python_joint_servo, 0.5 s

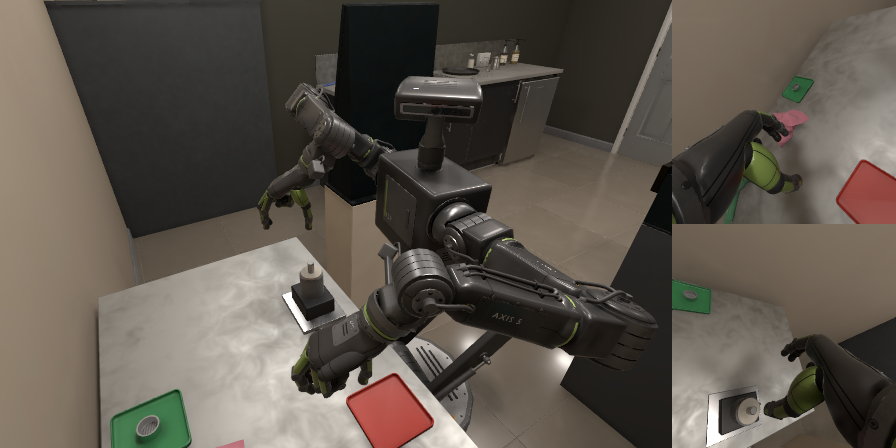R joints 131 1 -92 90 -83 104 -69, 408 54 1097, 0 0 -100, 88 -47 0, 77, tips 15 1 125, 24 94 126, 6 93 125, -10 40 66, -22 39 59. L joints -11 99 34 104 102 -73 4, 427 417 1035, -1 0 -100, -96 27 1, 62, tips 15 -7 124, 24 -84 126, 6 -84 125, -10 -40 66, -22 -39 59. Torso joints 317. Base. Camera 542 741 1523, -29 -80 -53, -94 34 -1
right.servo_j([2.292, 0.021, -1.612, 1.562, -1.444, 1.816, -1.205])
right.gripper.move(0.077)
right.move_thumb(0.015, 0.001, 0.125)
right.move_index(0.024, 0.094, 0.126)
right.move_middle(0.006, 0.093, 0.125)
right.move_ring(-0.010, 0.040, 0.066)
right.move_little(-0.022, 0.039, 0.059)
left.servo_j([-0.188, 1.723, 0.587, 1.812, 1.783, -1.276, 0.065])
left.gripper.move(0.062)
left.move_thumb(0.015, -0.007, 0.124)
left.move_index(0.024, -0.084, 0.126)
left.move_middle(0.006, -0.084, 0.125)
left.move_ring(-0.010, -0.040, 0.066)
left.move_little(-0.022, -0.039, 0.059)
torso.move(0.317)
base.move(0.000, 0.000, 0.000)

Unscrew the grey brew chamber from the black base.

right.servo_j([2.275, -0.159, -1.734, 1.389, -1.192, 2.007, -0.618])
right.gripper.move(0.078)
right.move_index(0.024, 0.094, 0.125)
right.move_middle(0.006, 0.094, 0.125)
right.move_ring(-0.010, 0.041, 0.066)
right.move_little(-0.021, 0.039, 0.059)
left.servo_j([-0.419, 1.870, 0.577, 1.728, 1.971, -1.025, -0.175])
left.gripper.move(0.047)
left.move_thumb(0.015, -0.016, 0.124)
left.move_index(0.023, -0.081, 0.125)
left.move_middle(0.006, -0.080, 0.125)
left.move_ring(-0.010, -0.040, 0.065)
left.move_little(-0.021, -0.039, 0.059)
